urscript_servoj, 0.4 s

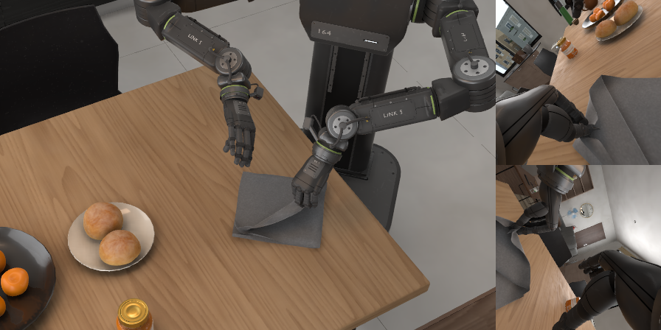R joints 81 61 -85 124 25 -47 41, 569 -168 166, 60 -8 -80, 66 62 43, 81, tips 13 -10 103, 18 89 104, 3 90 105, -11 90 102, -24 88 86. L joints 98 21 -108 93 60 -51 63, 581 -12 84, 4 -1 -100, -91 40 -4, 0, tips 12 -32 105, 17 -42 105, 4 -41 106, -11 -38 102, -23 -40 92. Torso joints 590. Camera 1754 118 1490, -65 -14 -74, -26 97 4
servoj([1.4136, 1.0732, -1.4851, 2.1596, 0.4423, -0.8242, 0.7147]) # right
rq_move(0) # right
set_thumb([0.013, -0.010, 0.103]) # right
set_index([0.018, 0.089, 0.104]) # right
set_middle([0.003, 0.090, 0.105]) # right
set_ring([-0.011, 0.090, 0.102]) # right
set_little([-0.024, 0.088, 0.086]) # right
servoj([1.7053, 0.3723, -1.8792, 1.6277, 1.0558, -0.8972, 1.1029]) # left
rq_move(255) # left
set_thumb([0.012, -0.032, 0.105]) # left
set_index([0.017, -0.042, 0.105]) # left
set_middle([0.004, -0.041, 0.106]) # left
set_ring([-0.011, -0.038, 0.102]) # left
set_little([-0.023, -0.040, 0.092]) # left
set_torso([0.590])

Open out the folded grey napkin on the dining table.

servoj([1.5431, 0.9455, -1.6752, 2.1743, 0.7693, -1.2008, 1.2730]) # right
servoj([1.7028, 0.3725, -1.8790, 1.6277, 1.0531, -0.8965, 1.1037]) # left
set_thumb([0.014, -0.047, 0.100]) # left
set_index([0.016, -0.032, 0.102]) # left
set_middle([0.004, -0.036, 0.104]) # left
set_ring([-0.010, -0.038, 0.102]) # left
set_torso([0.591])
